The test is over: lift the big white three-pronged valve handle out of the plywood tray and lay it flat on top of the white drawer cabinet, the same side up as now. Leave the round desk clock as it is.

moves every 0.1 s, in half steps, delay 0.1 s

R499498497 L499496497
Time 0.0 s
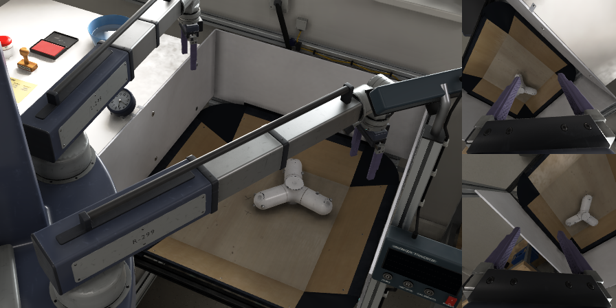C543 R600768527500600500465500594080e580706512 L480769639500600500465500594080e471706615

R499498497501500498500 L502496497
R499498497502500497500 L508496496
R501498498503500495500 L517496492
R503496499507500493500 L527496489
R504496501511500488500 L538496487500498500500
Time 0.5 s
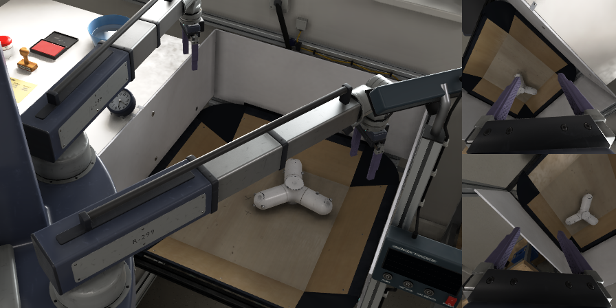C543 R600768527502600501465500594080e578706510 L483769638500600500465500594080e473706615

R504494501513500484500 L546496485
R505492503515500481500 L554496483
R505488503516500479500 L563496482500498500500
R505484503517500478500 L571496480
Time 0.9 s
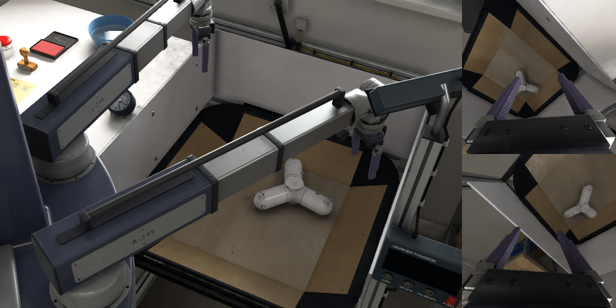C543 R601768528513599510464495593080e572706505 L492769636500600500464500593080e483706613

R506480502519500474500 L579496478500498500500
R504474501521500473500 L582496478501498498500
R503470499522500471500 L586496476501496498500
R503464499522500471500 L589496475
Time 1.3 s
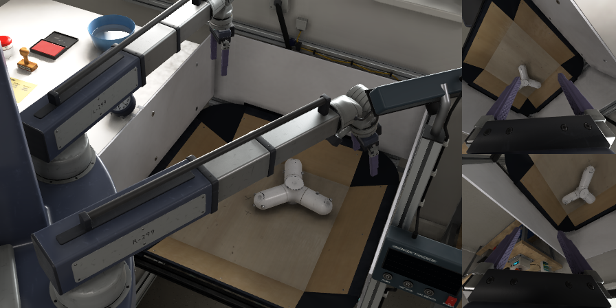C543 R602764529530593523463489592080e562706498 L508769632500600500462500593080e497706610

R503458499523500469500 L590496476500498500500
R499454497523500469500 L589498475500498500500
R496448495524500471500 L590498473500496500500
R492444494524500471500 L591496472
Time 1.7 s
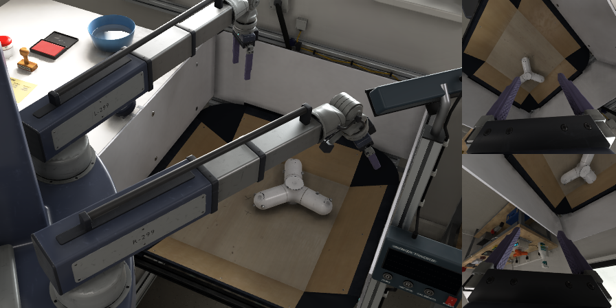C543 R602756529547580536460483590080e551706490 L526769628500600500461499592080e513706607

R491442492523500469500 L591496472
R489440491522500471500 L587498474500498500500
R488438489522500471500 L582498475
R487440487521500473500 L577498479499496497500
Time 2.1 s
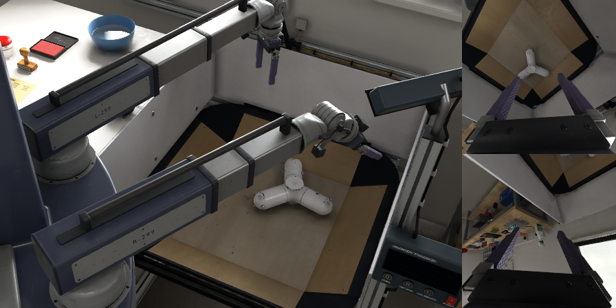C543 R601745528561563547456477587080e541706482 L544769623499600500459499591080e529706604

R486442486519500474500 L574498479
R486446486517500478500 L565496481
R486450486516500479500 L558498481500498500500
R486454486514500483500 L548498486
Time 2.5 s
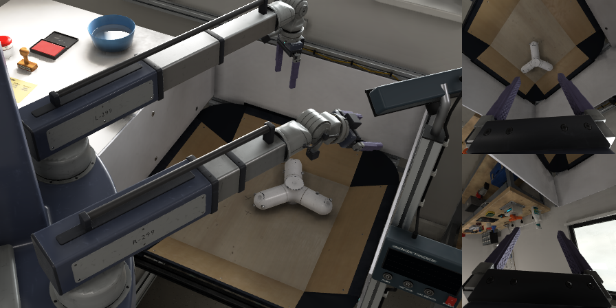C543 R598735526570546554452474584080e533706475 L558769619500600500457500590080e541706602

R484462487512500486500 L539498488
R487470491509500489500 L528498490
R490480493506500492500 L519498493
R495486497 L511498495
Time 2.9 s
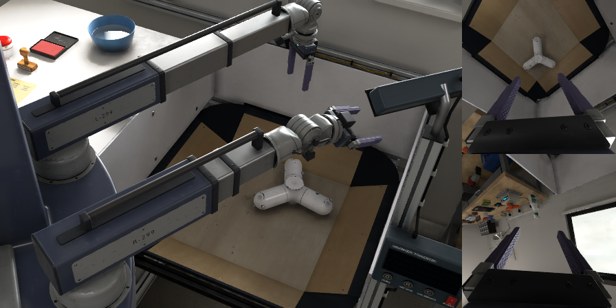C543 R595728524574536557450472582080e529706472 L565769617500600500457500590080e547706601

hold
R498496499
hold
hold
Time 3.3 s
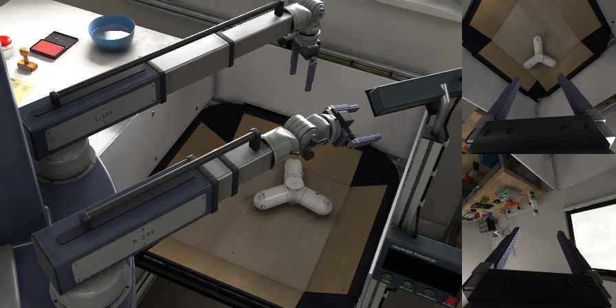C543 R595727524574535557450472582080e528706472 L566769617500600500457500590080e547706600

hold
R499498497
hold
R498496496
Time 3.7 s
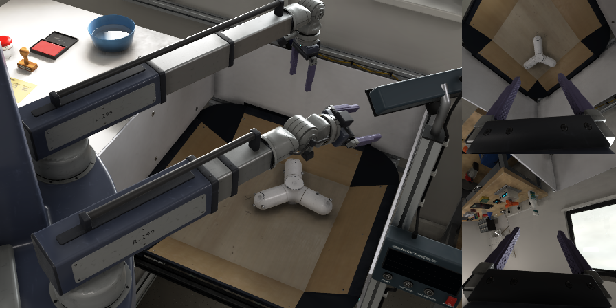C543 R595727524574535557450473582080e528706472 L566769617500600500457500590080e547706600

R498496496
hold
hold
hold
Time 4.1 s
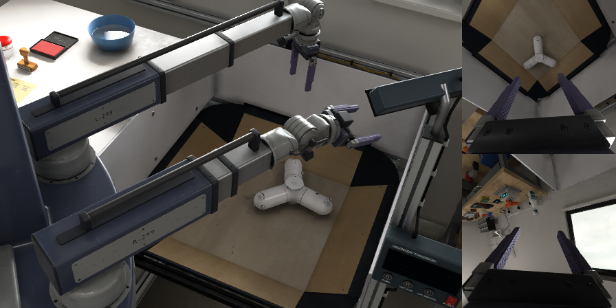C543 R595727523574534557449472582080e528706472 L566769617500600500457500590080e547706600

R499502497 L501502498
R499508497 L501508498
R499516497e500518500 L499516497e500518500
R498522499e500524500 L498522499e500524500
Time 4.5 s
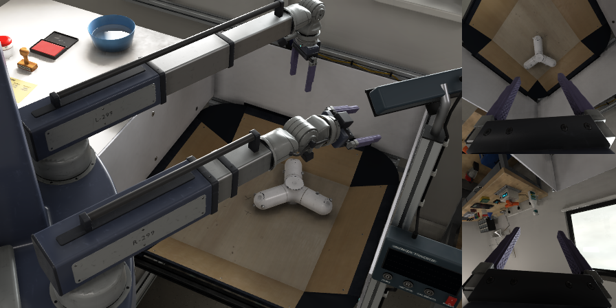C543 R595728523574535557450473582080e528707472 L566770617500600500457500590080e547707600

R498530499e500532500 L498530499e500532500
R498536499e500540500 L498536499e500540500
R501542498e502544501 L499544497e500544500
R501548498e502548501 L499550497e500548500
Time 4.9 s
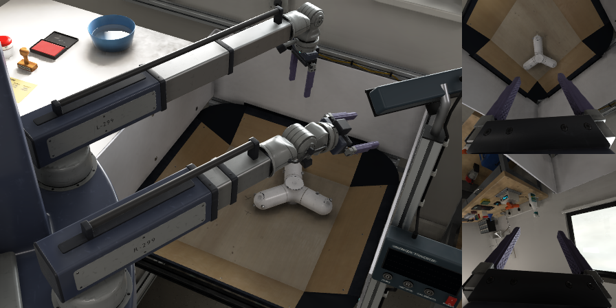C543 R595735523574535557450472582080e528715472 L566776617500600500457500590080e547715600

R499556497e502548501 L501554498e500548500
R498560499e502548501 L500560500e500548500
R498556499e502548501 L498558499e500548500
R498552499e500548500 L498558499e500548500
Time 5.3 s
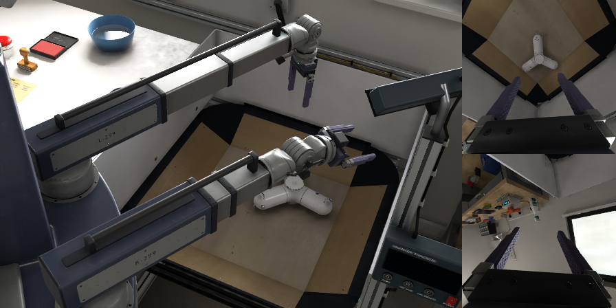C543 R595746523574536557450473582080e529725472 L566786617500600500457500590080e547725600

R499552497e500548500 L499558497e500548500
R499550497e500548500 L499558497e500548500
R499552497e500548500 L499560497e500548500
R498552499e500548500 L498560499e500548500
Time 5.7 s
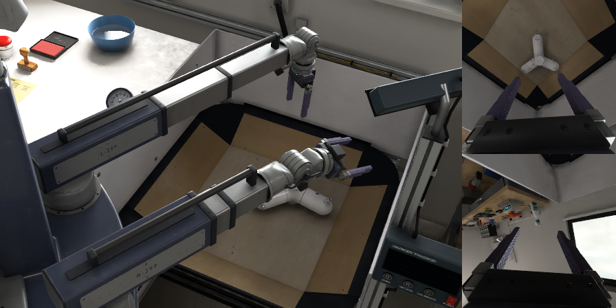C543 R595756523574536557450473582080e529735472 L566796617500600500457500590080e547735600

R498552499e500548500 L500560500e500548500
R498552499e500548500 L500560500e500548500
R499552497e500548500 L498560499e500548500
R499550497e500548500 L499558497e500548500
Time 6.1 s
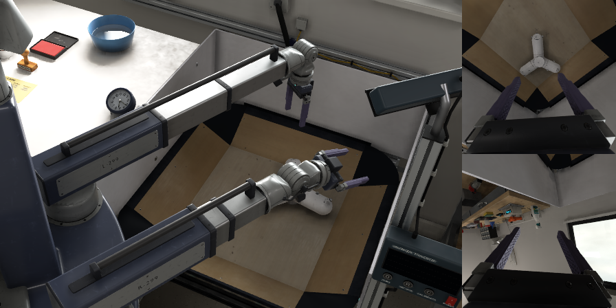C543 R595766523574536557450473582080e529745472 L566806617500600500457500590080e547745600

R499550497e500548500 L499558497e500548500
R498552499e500548500 L501560498e501548498
R498552499e500548500 L498560499e500548500
R498552499e502548501 L498560499e500548500
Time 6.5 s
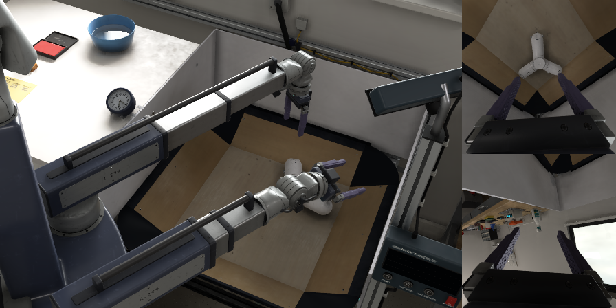C543 R595776523574536557450473582080e529755472 L566816617500600500457500590080e547755600

R499550497e500548500 L498558499e500548500
R499550497e500548500 L501558498e500548500
R501550498e500548500 L501558498e500548500
R500550500e502548501 L499558497e500548500
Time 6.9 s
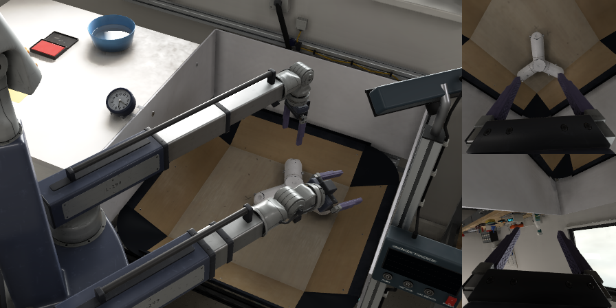C543 R595786523574536557450473582080e529765472 L566826617500600500457500590080e548765600

R498550499e500548500 L498558499e500548500
R498550499e500548500 L498558499e500548500
R499552497e500548500 L498560499e500548500
R499552497e502548501 L498558499e500548500
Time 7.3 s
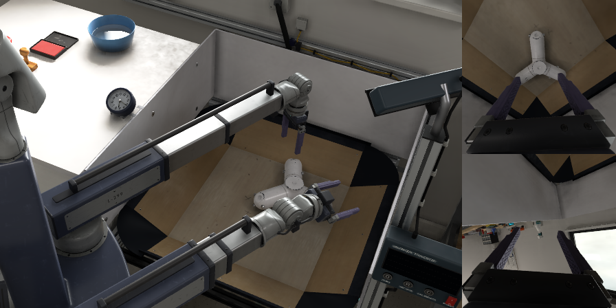C543 R595796523574536557450473582080e529775472 L566836617500600500457500590080e547775600

R499552497e500548500 L500558500e500548500
R498552499e500548500 L500560500e500548500
R500550500e502548501 L501558498e500548500
R498552499e500548500 L499560497e501548498
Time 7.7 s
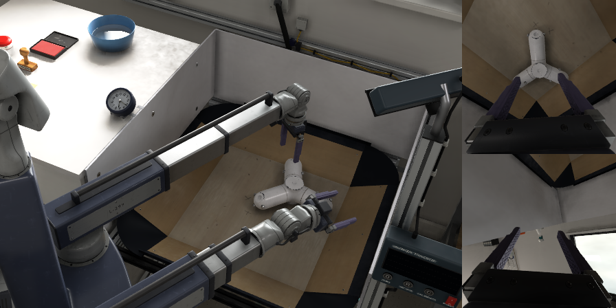C543 R595806523574536557450473582080e529785472 L566846617500600500457500590080e547785601

R499550497e500548500 L499558497e501548498
R499552497e500548500 L498560499e500548500
R500550500e502548501 L498558499e500548500
R500550500e500548500 L498556499e500548500
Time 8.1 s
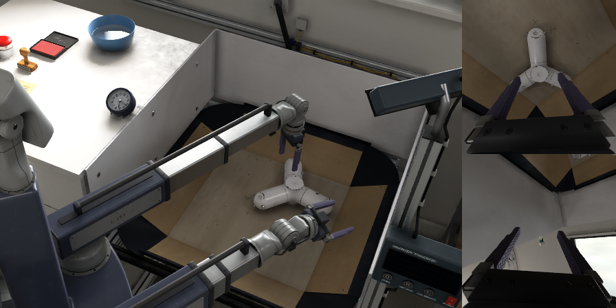C543 R595816523574536557450473582080e529795472 L566856617500600500457500590080e547795600

R498544499e498548499 L500552500e500548500
R499536497e497546498 L500544500e500546500
R499528497e498536499 L501534498e500536500
R500520500e500524500 L499522497e501524498
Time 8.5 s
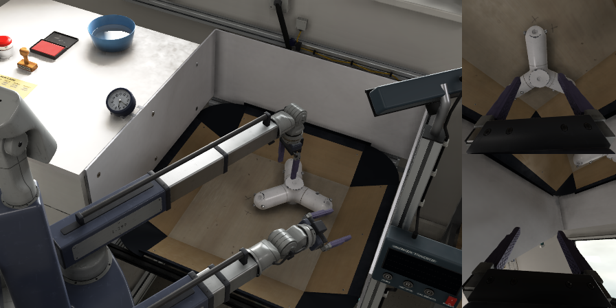C543 R595825523574535557450472582080e528804472 L566866617500600500457500590080e547804600

R498512499e500514500 L499510497e501514498
Re500506500 L498504499
hold
hold
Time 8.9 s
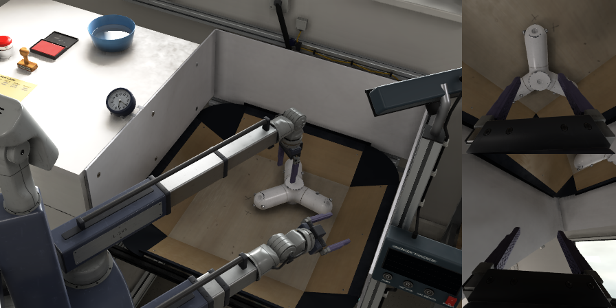C543 R595827523574535557450472582080e528805472 L566868617500600500457500590080e547805600

hold
hold
hold
hold
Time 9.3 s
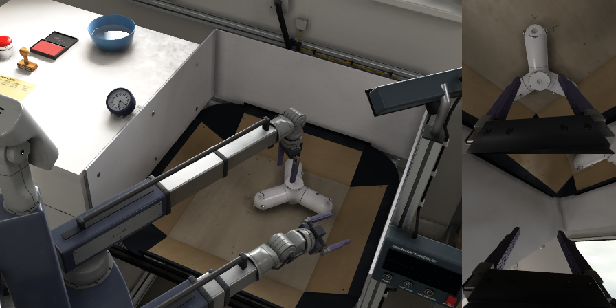C543 R595827523574535557450473582080e528805472 L566868617500600500457500590080e547805600

R501500498 L500500500
L500502500
R498502499
R498500499 L499502497
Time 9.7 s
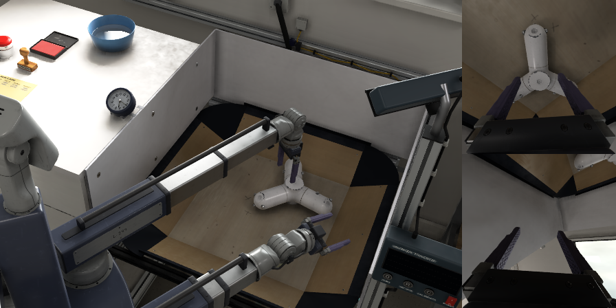C543 R595827523574535557450473582080e528806472 L566869617500600500457500590080e547806601

R498502499
L499502497
R499502497 L500504500
R498502499
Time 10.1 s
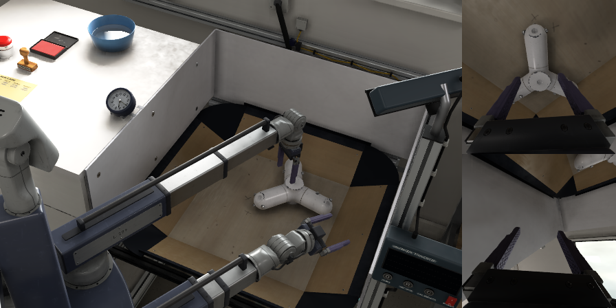C543 R595828523574535557450473582080e528807472 L566869617500600500457500590080e547807600

R498504499 L498504499
R500502500 L498502499
R501504498 L498504499
R501504498 L501504498
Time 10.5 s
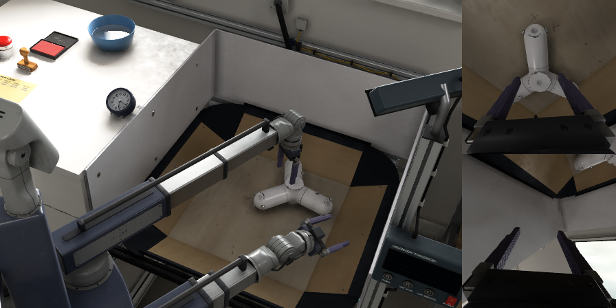C543 R595829523574535557450472582080e528808472 L566871617500600500457500590080e547808600

R498504499 L501504498
R498504499 L501504498
R498504499 L498504499
R499506497 L498506499
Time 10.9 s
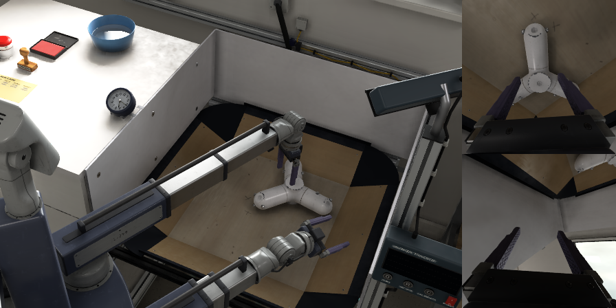C543 R595831523574535557450472582080e528809472 L566872617500600500457500590080e547809600

R499506497 L498506499
R501506498 L500506500
R500506500 L500506500
R500506500 L500508500
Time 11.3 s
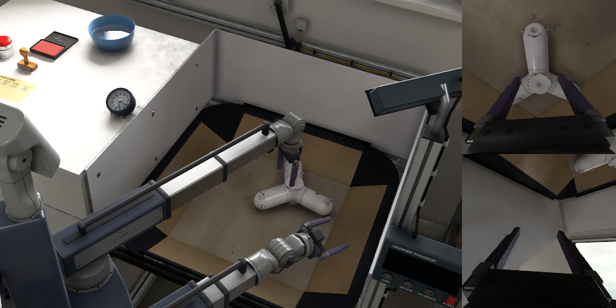C543 R595832523574535557450473582080e528811472 L566874617500600500457500590080e547811600

R498508499 L499508497
R498508499 L499508497
R498508499 L499506497
R498506499 L500506500
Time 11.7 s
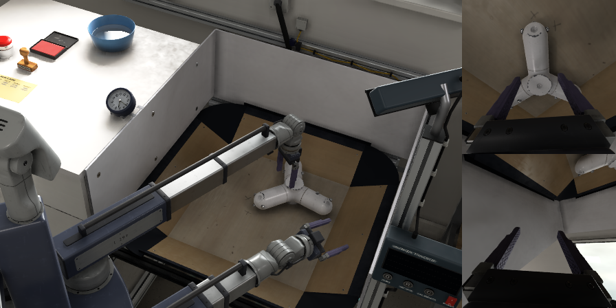C543 R595834523574535557450472582080e528813472 L566876617500600500457500590080e547813600

R499508497 L500508500
R499508497 L500508500
R501508498 L498508499
R500508500 L498508499
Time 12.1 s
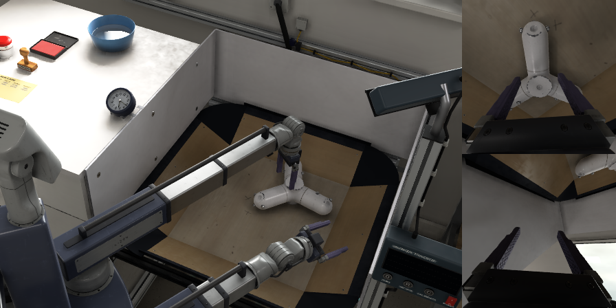C543 R595836523574535557450473582080e528815472 L566878617500600500457500590080e547815600

R500510500 L498510499
R498510499 L501510498
R498508499 L501510498
R499508497 L501508498
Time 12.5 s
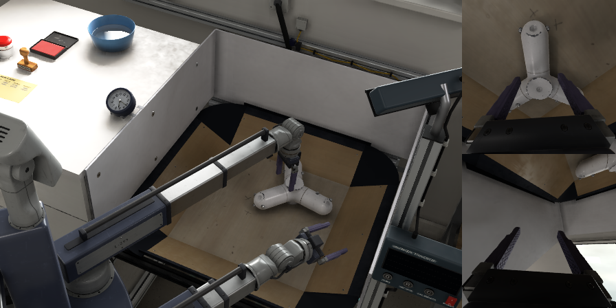C543 R595839523574535557450472582080e528817472 L566880617500600500457500590080e548817600

R499510497 L498510499
R501510498 L498510499
R500510500 L498510499
R500508500 L500508500
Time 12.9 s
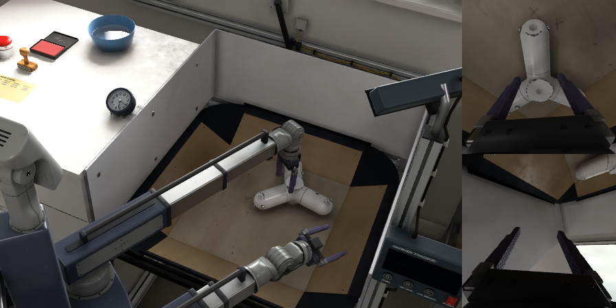C543 R595841523574535557450473582080e528820472 L566882617500600500457500590080e547820600

R498510499 L500508500
R498510499 L500510500
R498510499 L499510497
R498510499 L499510497
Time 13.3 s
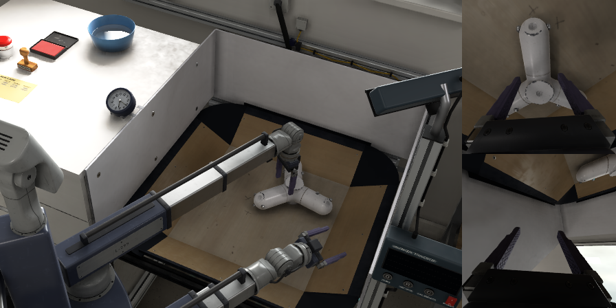C543 R595843523574535557450472582080e528822472 L566885617500600500457500590080e547822600

R499510497 L499510497
R499510497 L500510500
R501508498 L500510500
R500508500 L500508500
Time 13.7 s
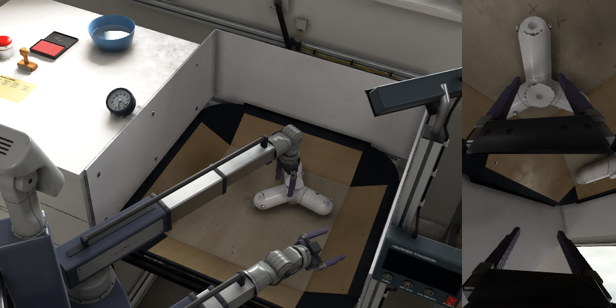C543 R595846523574535557450473582080e528824472 L566887617500600500457500590080e547824600

R500510500 L498508499
R498510499 L498510499
R498510499 L498510499
R498508499 L500510500
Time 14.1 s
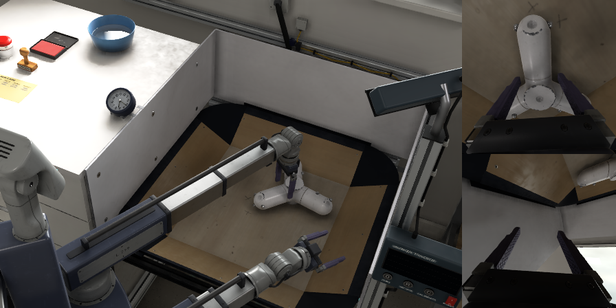C543 R595848523574535557450472582080e528827472 L566889617500600500457500590080e547827600

R501508498 L501508498
R501508498 L501508498
R499508497 L499508497
R498508499 L498508499
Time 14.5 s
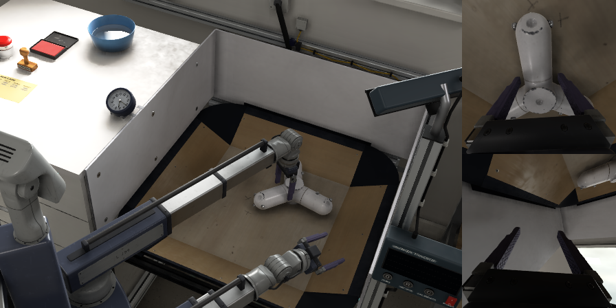C543 R595850523574535557450473582080e528829472 L566892617500600500457500590080e547829600

R498508499 L498508499
R500508500 L500508500
R498508499 L500508500
R498508499 L500508500
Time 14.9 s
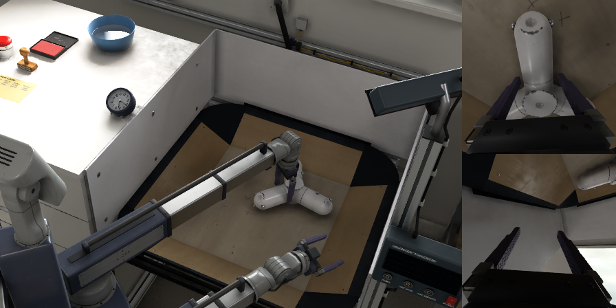C543 R595852523574535557450472582080e528831472 L566894617500600500457500590080e547831600

R498506499 L498506499
R501506498 L498506499
R501506498 L501506498
R501506498 L501506498
